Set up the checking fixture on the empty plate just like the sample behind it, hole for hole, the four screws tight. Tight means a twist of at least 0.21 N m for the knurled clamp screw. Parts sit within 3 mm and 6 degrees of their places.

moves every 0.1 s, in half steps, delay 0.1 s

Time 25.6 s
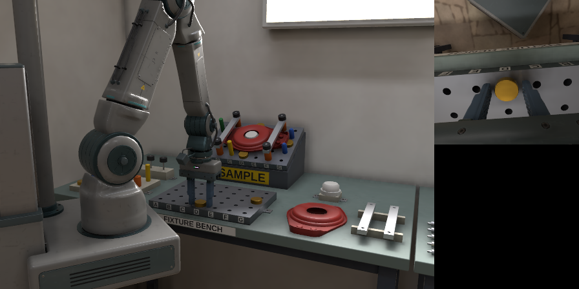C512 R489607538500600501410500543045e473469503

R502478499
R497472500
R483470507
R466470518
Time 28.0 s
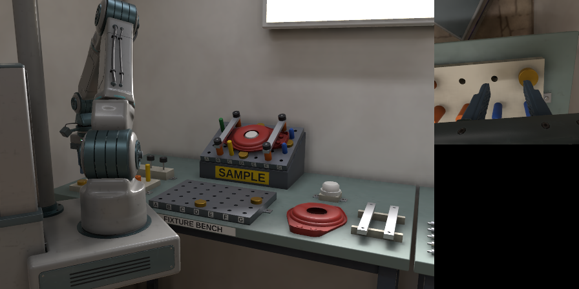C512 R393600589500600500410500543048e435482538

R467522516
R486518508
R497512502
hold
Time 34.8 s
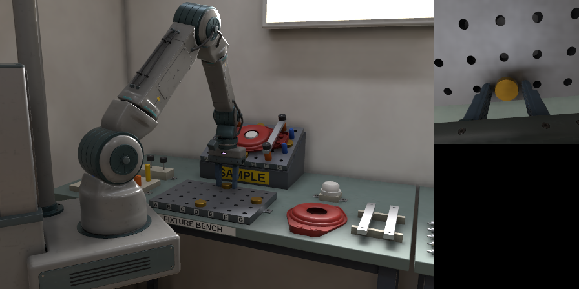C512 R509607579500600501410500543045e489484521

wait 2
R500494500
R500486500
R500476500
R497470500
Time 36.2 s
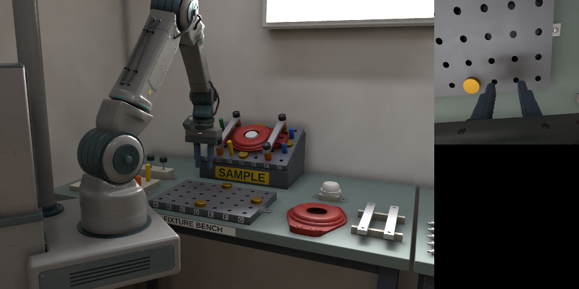C512 R485591584500600501410500543032e472474518

R387494521
R387496521
R385498522
R386500524
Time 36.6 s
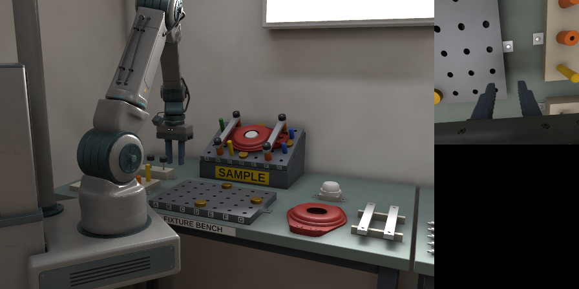C512 R461590588500600501410500543032e463473521

R388500523e466510528
R387502521
R387504521
R386506524
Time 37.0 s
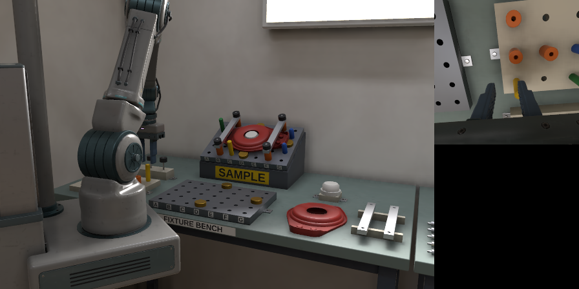C512 R438590593500600501410500544032e455475528

R389510522
R395514520
R413518517
R433522514
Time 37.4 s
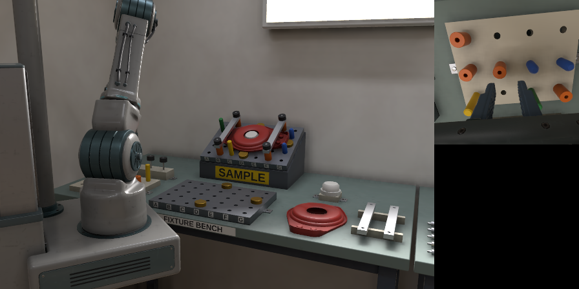C512 R416592597500600501410500543032e446480535

R463522507
R482520503
R496512501
hold
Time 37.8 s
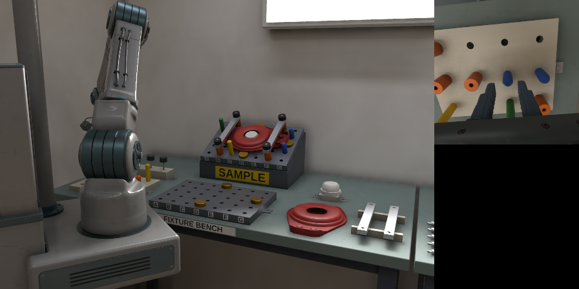C512 R408597599500600501410500543032e443483539

hold
hold
hold
R500510500
R500522500
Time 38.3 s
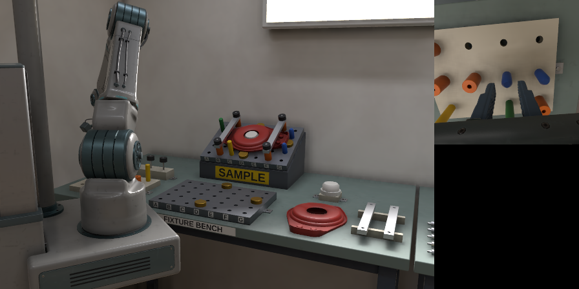C512 R408597599500600501410499543032e443483539

R502528499
R502526499
R502522499
R500518500
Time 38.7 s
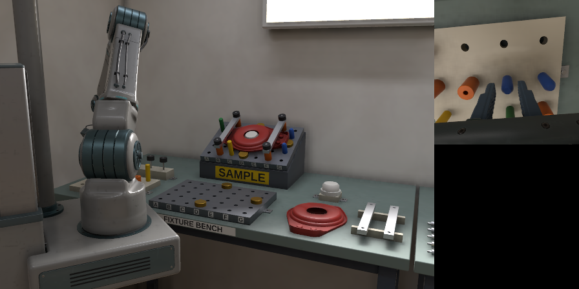C512 R409603599500600501410500543032e442485542

R498512501
hold
hold
R500498500500500500468
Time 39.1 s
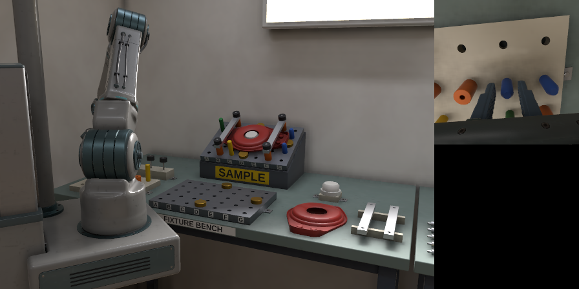C512 R409605599500600501410499543032e442486542

hold
hold
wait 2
R500492500
R500482500
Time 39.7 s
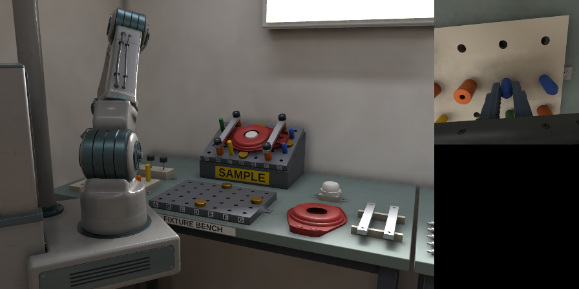C512 R408604599500600501410499543016e442486542

R500468500
R503458498
R511450492
R525444487
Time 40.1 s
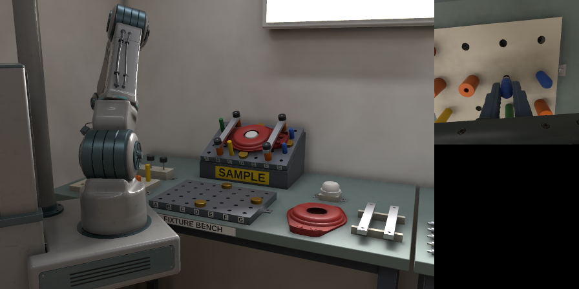C512 R409598599500600501410499543016e443482538

R550446473
R575452460
R592466450
R599476445
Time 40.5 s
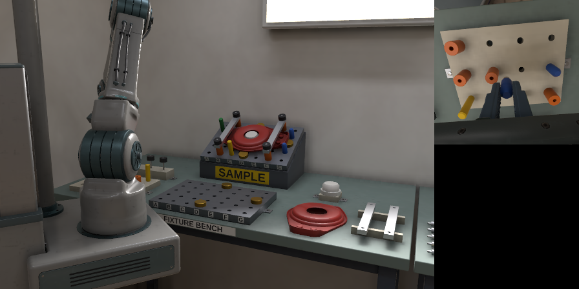C512 R420587593500600501410499543016e449474526

R599486445
R600492444
R600496444
R601498446
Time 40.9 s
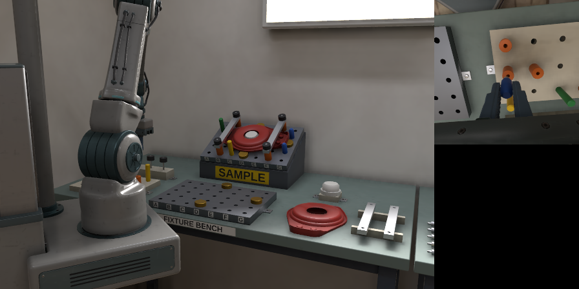C512 R441585581499600501410499543016e455468513

R600500444
R600500444
R600500444
R600500444
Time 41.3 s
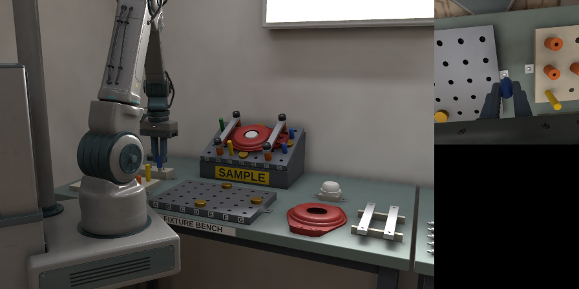C512 R461584570500600501410499543016e458465504

R600500444
R600502444
R600502444
R599504445
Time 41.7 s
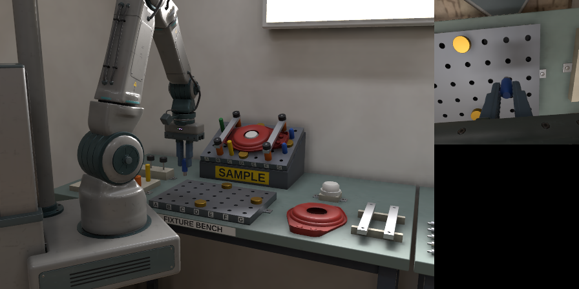C512 R484585557500600501410499543016e461464498

R599506445
R597510444
R597514444
R597518444
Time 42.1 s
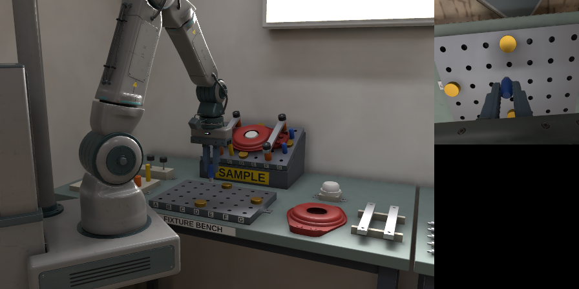C512 R502586547500600501410499543016e467465495

R594524449
R586530452e560520493
R566538462
R547540473
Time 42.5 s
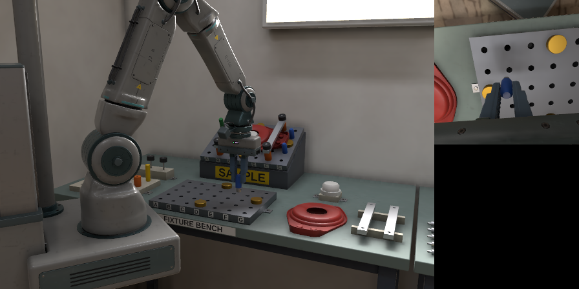C512 R522593535500600501410500543016e479469494

R523536488
R509526496
hold
R500504500
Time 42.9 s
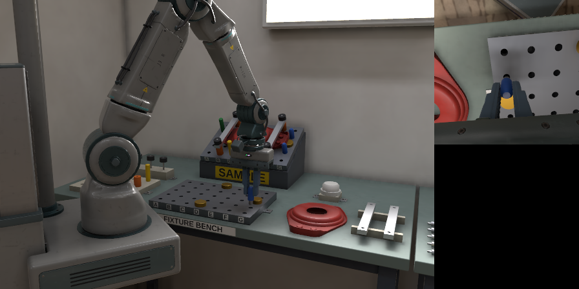C512 R525599533500600500410500543016e484471495

hold
hold
R500502500
R498504501
R498506501
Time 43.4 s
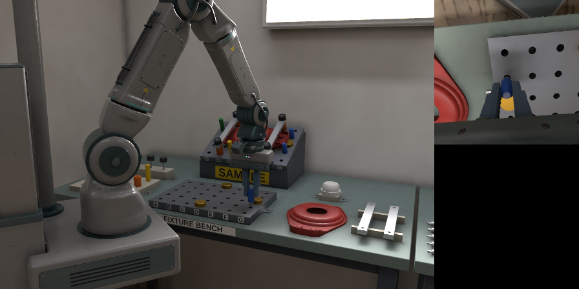C512 R525599534500600501410500543016e484472496

R500508500
R500508500
R500510500
hold
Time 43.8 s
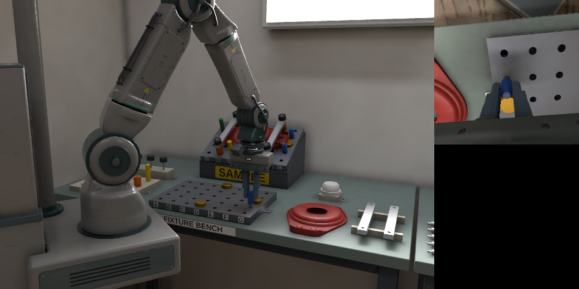C512 R525601534500600500410500543016e485472496

hold
hold
R500504500
R500510500
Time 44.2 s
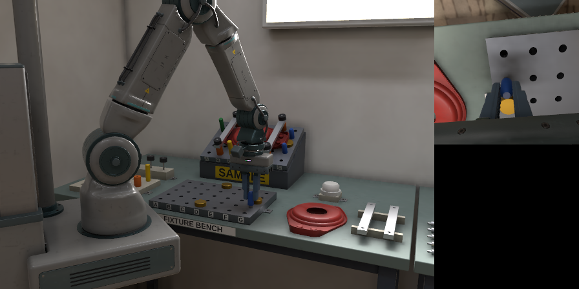C512 R525601534500600501410500543016e486473497

R500512500
R500510500
R500506500
R500504500500500500513
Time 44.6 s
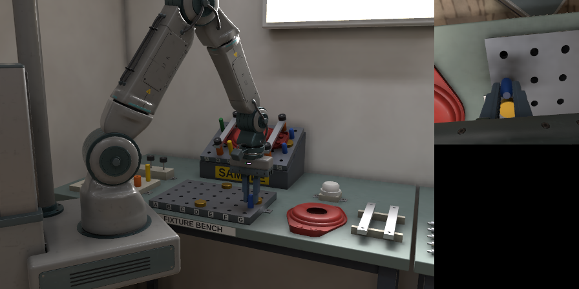C512 R525603534500600500410500543016e487473497

hold
hold
hold
R500498500
R502490499
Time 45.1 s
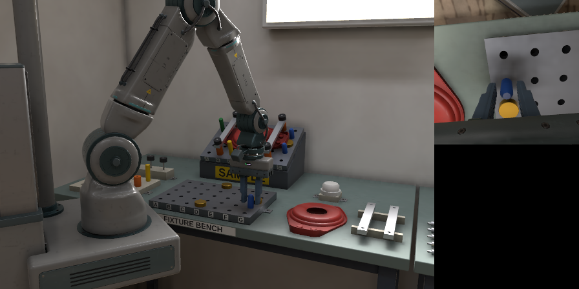C512 R525604534500600500410500543029e487474498

R502480499
R500464500
R495454504
R473458514
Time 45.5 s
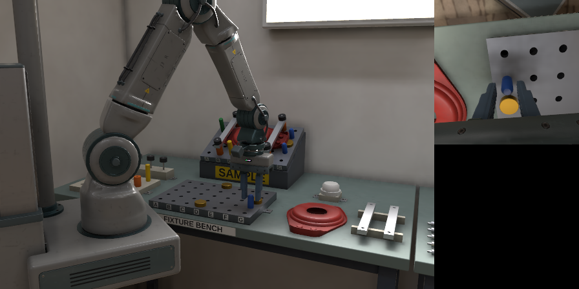C512 R525597534500600501410500543029e483471495

R447470529
R420482543
R406488551498500501503
R397492556
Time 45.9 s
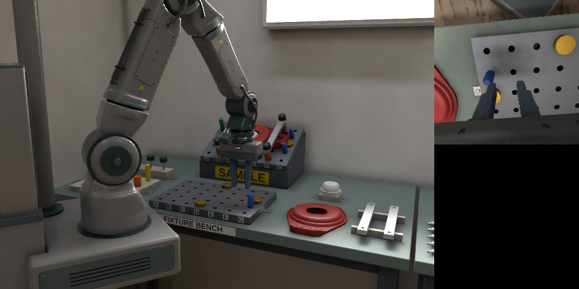C512 R511593542500600500410500543030e474467497

R397494556500500500500
R394496555
R395496557
R397498556
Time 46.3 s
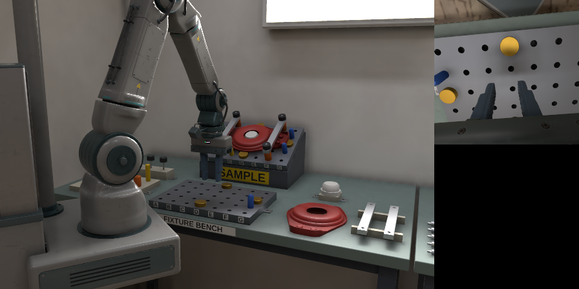C512 R492592552501600500410500544032e466466501

R397498556
R397498556
R395500557
R395500557
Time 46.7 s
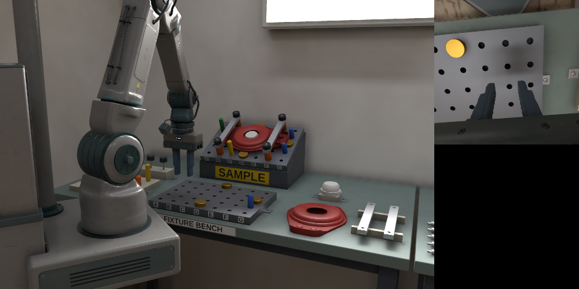C512 R470591564500600500410500543032e460467507

R398500557
R397500556
R397500558
R395500557
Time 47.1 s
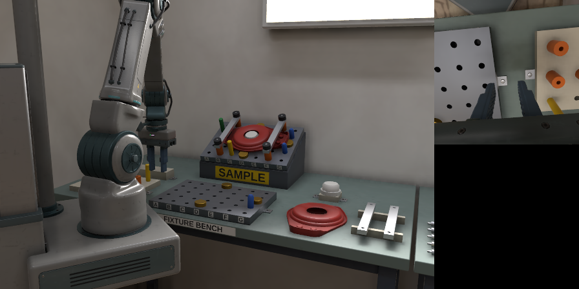C512 R449591575500600500410500544032e456469516

R398502557
R397502556
R395502557
R395504557
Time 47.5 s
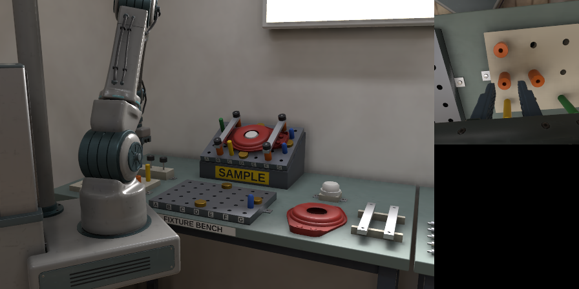C512 R425592589500600500410500544032e449474527

R397506556
R400508556
R405508553
R419510545
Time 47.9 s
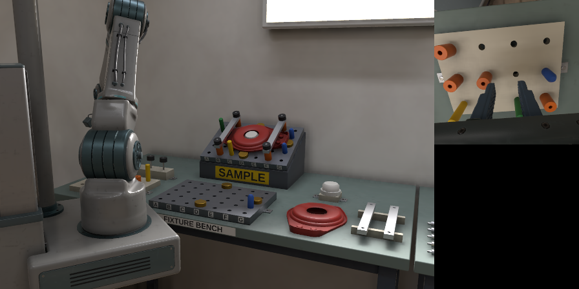C512 R407593599500600500410500544032e440482538

R434514536
R461516521
R481518511
hold
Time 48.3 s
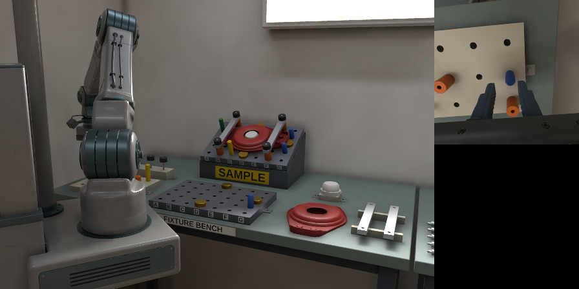C512 R395596605500600500410500543032e434488544

R498504501
hold
hold
R502510499
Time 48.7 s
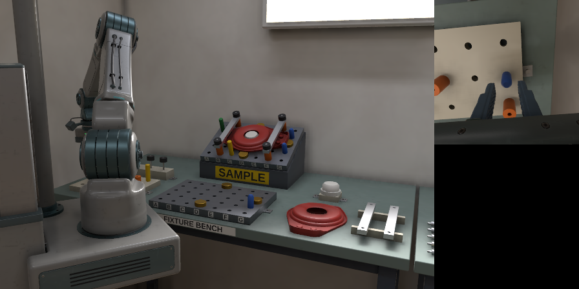C512 R395597605500600500410500543032e434488544

R500520497
R499528498
R499528498
R500524500
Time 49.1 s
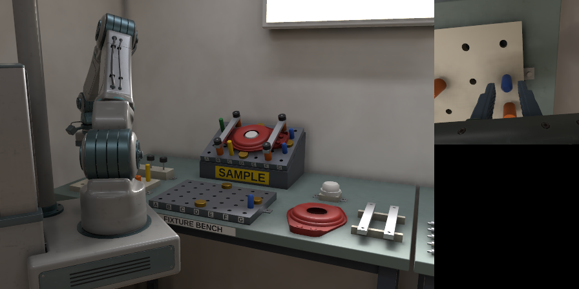C512 R395603605500600500410500543032e434490546

R500518500
R500510500
hold
R502500499
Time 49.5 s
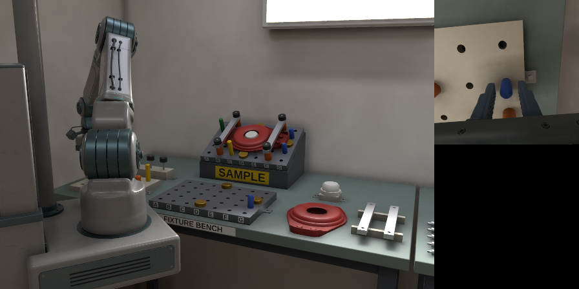C512 R395605605500600500410500543032e433491547

R502500499502500499468
hold
hold
hold
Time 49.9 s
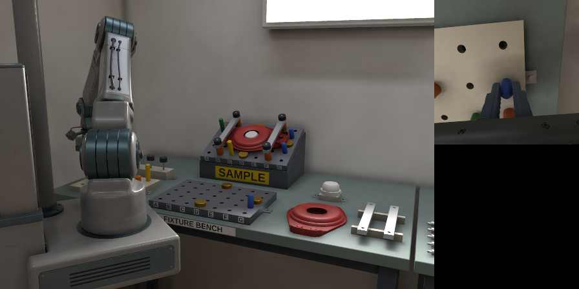C512 R395605605500600501410500543016e433491547

R500496500
R500488500
R500474500
R500462500
R509454496
